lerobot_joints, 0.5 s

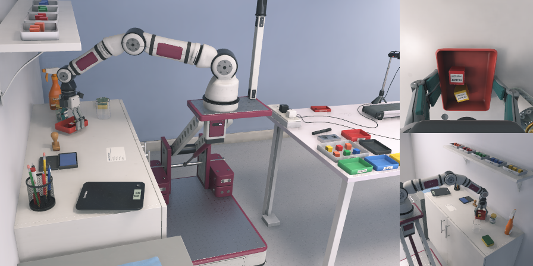R joints 107 73 -5 52 7 56 -67, -11 -657 848, 0 0 -100, -71 -70 0, 94. Torso joints 480. Camera 1777 -644 1607, -86 30 -42, 31 95 5
{"j1.pos": 107.2, "j2.pos": 72.7, "j3.pos": -5.4, "j4.pos": 51.6, "j5.pos": 6.6, "j6.pos": 55.9, "j7.pos": -67.0, "grip.pos": 78, "t1.pos": 480.0}

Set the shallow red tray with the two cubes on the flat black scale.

{"j1.pos": 107.0, "j2.pos": 68.5, "j3.pos": -5.6, "j4.pos": 53.0, "j5.pos": 6.4, "j6.pos": 58.8, "j7.pos": -66.9, "grip.pos": 69, "t1.pos": 480.0}
